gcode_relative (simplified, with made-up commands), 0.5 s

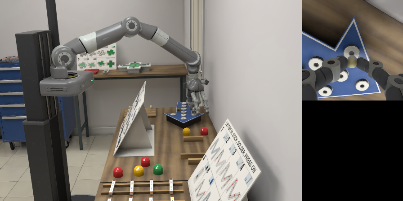R 717 257 92, 2 -4 -100, 57 -82 5, 12, tips 0 -20 175, 30 95 176, 0 15 177, -30 95 176. Base. Camera 873 -1678 700, -20 94 -28, 98 20 -3

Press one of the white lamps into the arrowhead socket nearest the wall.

G91 G1 X2.4 Y0.8 Z-14.4 A0.0 B0.0 C0.0 S0.4
